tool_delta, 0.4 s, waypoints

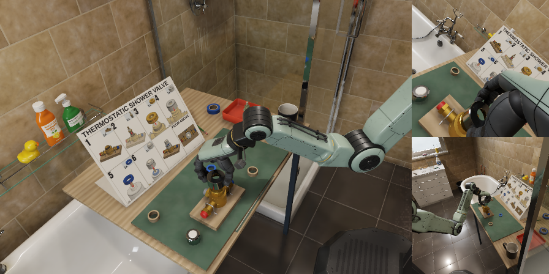R -33 727 653, 1 100 0, -91 1 42, 49, tips 20 20 148, 31 87 150, 9 89 150, -14 52 67. Camera 1691, -6 65 76, 100 9 0

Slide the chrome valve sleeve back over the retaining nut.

R500500514500500500485t502524495i498488498m500488497r500500500
